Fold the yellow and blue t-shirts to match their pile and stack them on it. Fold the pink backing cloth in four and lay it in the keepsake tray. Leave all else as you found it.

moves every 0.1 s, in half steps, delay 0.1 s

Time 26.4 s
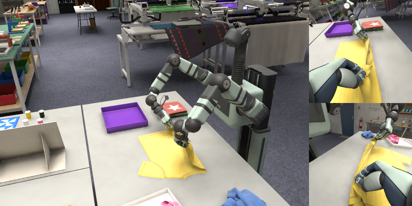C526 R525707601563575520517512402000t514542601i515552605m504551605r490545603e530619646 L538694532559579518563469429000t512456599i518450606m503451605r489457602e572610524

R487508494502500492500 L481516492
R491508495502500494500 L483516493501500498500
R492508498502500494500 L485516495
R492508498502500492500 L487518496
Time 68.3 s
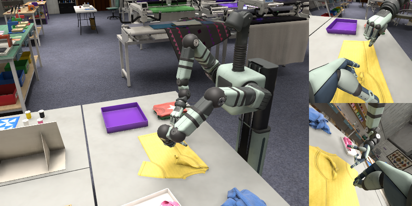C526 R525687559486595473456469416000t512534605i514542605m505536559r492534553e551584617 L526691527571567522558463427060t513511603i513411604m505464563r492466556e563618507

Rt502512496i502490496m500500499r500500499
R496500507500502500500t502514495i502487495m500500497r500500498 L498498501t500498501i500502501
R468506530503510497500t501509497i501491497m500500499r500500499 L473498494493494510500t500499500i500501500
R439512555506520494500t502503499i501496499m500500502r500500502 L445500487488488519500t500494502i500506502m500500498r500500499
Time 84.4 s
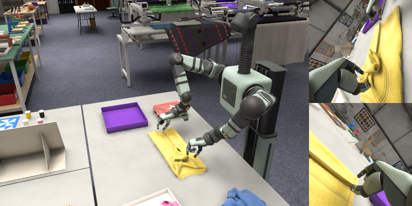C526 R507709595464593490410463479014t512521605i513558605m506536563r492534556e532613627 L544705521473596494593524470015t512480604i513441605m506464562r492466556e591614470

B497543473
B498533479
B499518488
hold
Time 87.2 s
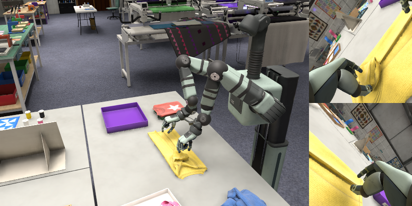C526 R513709587463593493408463486014t512521605i513558605m506536563r492534556e541613616 L535706535500600500595500530026t512487604i512434605m506464562r492466556e568595524

L502522499e480528490
L502524499e478530489
L502530501e476538484
L502528501500500500500e476540482
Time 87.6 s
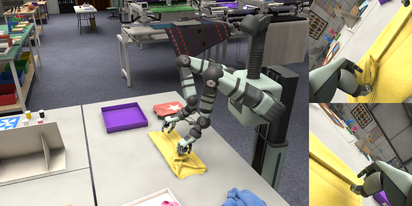C526 R513709587463593493408463486014t512521605i513558605m506536563r492534556e541613616 L535712535500600500595500530026t512487604i512434605m506464562r492466556e564601522

L502516499e486524485
L502504499
hold
hold
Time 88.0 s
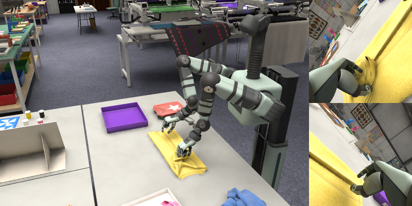C526 R513709587463593493408463486014t512521605i513558605m506536563r492534556e541613616 L535715535500600500595500530026t512487604i512434605m506464562r492466556e561606520

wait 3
L501498498
hold
L502500499
hold
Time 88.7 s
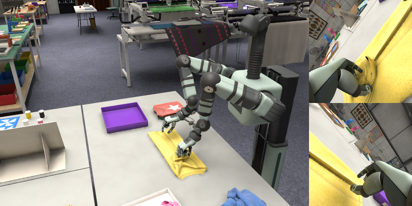C526 R513709587463593493408463486014t512521605i513558605m506536563r492534556e541613616 L535715535500600500595500530026t512487604i512434605m506464562r492466556e561606520

hold
L502498499t500499500i500501500
hold
Lt501494500i501506500r500500499
Lt501490499i501510499m500500498r500500497
Lt501488498i501512498m500500497
Lt501489498i501511498
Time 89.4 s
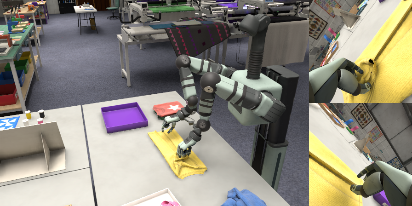C526 R513709587463593493408463486014t512521605i513558605m506536563r492534556e541613616 L535715535500600500595500530015t513480604i513441605m506464561r492466554e561606520

Lt500491498m500500497r500500498
Lt500494499i500505499m500500497r500500498
Lt500495500i500504499r500500498
Lt500496500i500504499m500500497r500500498
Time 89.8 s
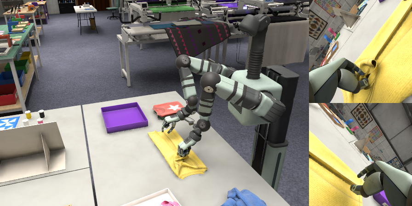C526 R513709587463593493408463486014t512521605i513558605m506536563r492534556e541613616 L535715535500600500595500530000t513470602i514451603m506464557r492466551e561606520

Lt500496499i500504499r500500498
Lt500496499i500504499m500500498r500500498
Lm500499498r500499498
hold
Lt500496499i500504499
Lr500499499
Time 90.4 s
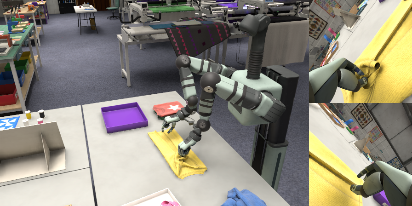C526 R513709587463593493408463486014t512521605i513558605m506536563r492534556e541613616 L535715535500600500595500530000t513467602i514453603m506463553r492465548e561606520

Li501505499
Lt500495499
Lr499499499
hold
L506496500500502500500t500494498i500506498
L512490502500506500500i501506498
L517488505500508500500
L519492506500508500500
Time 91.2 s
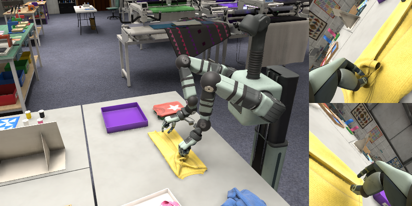C526 R513709587463593493408463486014t512521605i513558605m506536563r492534556e541613616 L536714535500600500596500528000t513467603i514453604m506463553r491464547e561605520

L517494505500506500500
L517496505500506500500
L517498505500508500500
L520500504500508500500
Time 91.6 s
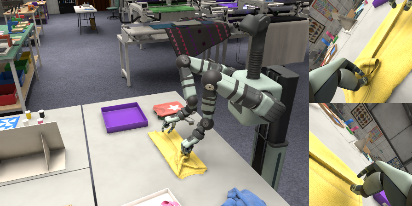C526 R513709587463593493408463486014t512521605i513558605m506536563r492534556e541613616 L539713536500600500597500523000t513467603i514454604m506463553r491464547e562604521

L520502504500508500500
L520504504500508500500
L519506506500508500500
L519508506500508500500e492516498
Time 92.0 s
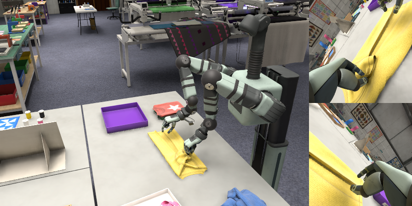C526 R513709587463593493408463486014t512521605i513558605m506536563r492534556e541613616 L543713537500600500599500517000t513467603i514454604m506463553r491464547e562604522

L516506503e490516491
hold
hold
L502500501
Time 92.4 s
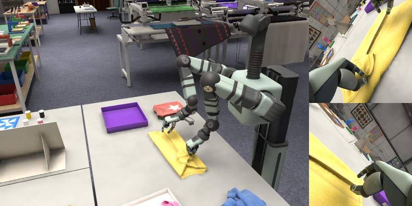C526 R513709587463593493408463486014t512521605i513558605m506536563r492534556e541613616 L546715538500600500599500514000t513467603i514454604m506463553r491464547e561606522

hold
hold
L502498494500502500500
L500498487500506500500
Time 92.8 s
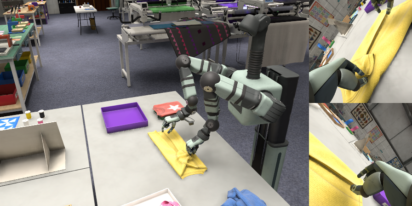C526 R513709587463593493408463486014t512521605i513558605m506536563r492534556e541613616 L546715538500600500599500513000t513467603i514454604m506463553r491464547e561606522

L497498482502508501500
L498498480501508502500
L500498479499508502500
L500498481500508500500
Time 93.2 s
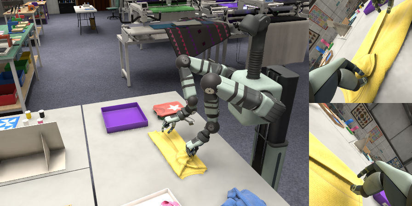C526 R513709587463593493408463486014t512521605i513558605m506536563r492534556e541613616 L545715534499600500600501508000t513467603i514454604m506463553r491464547e560606516

L500498487
L500498494
hold
hold
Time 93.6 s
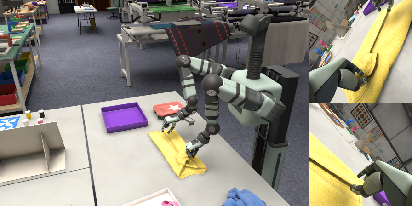C526 R513709587463593493408463486014t512521605i513558605m506536563r492534556e541613616 L544714532500600500600500505000t513467603i514454604m506463553r491464547e561605510

hold
Lt500495499i500505499m500500501r500500501
Lt500500501i500501500m500500504r501501504
L504498501t500508501i499493501m500501507r501501506
L504496501t500510501i499490501m500501505r501503506
R506500502501496496500 L502492501500502500500t500510501i499490501r500501505
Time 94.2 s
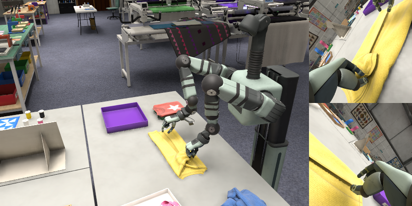C526 R513709587463593493408463486014t512521605i513558605m506536563r492534556e541613616 L544714532500600500600500505000t513469604i514452604m506463557r492465550e561605510

R505498504502492492500e517456505 L502490501500504500500t499505501i499495501m500500502
R505492504502488492500e521452513 L502488501500506500500t500502500
R508492509503484490500e522454509 L499484502500506500500r500500501
R510490514504480487500e523458513 L497476503500506500500m499500502
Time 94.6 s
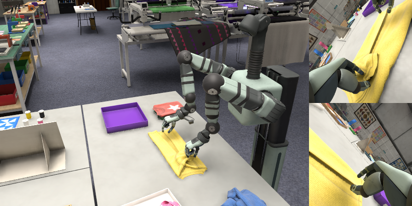C526 R514709588468594493408467481014t512521605i513558605m506536563r492534556e544606618 L544712532500600500600500502012t513478605i513443606m506464560r492466555e562603508

R511488518502480486500e519468527 L495472503500506500500
R511486520502478486500e518476543 L493472502500508500500
R509488519504476487500 L488474505500512500500
R507492519503474490500 L483476509500518500500
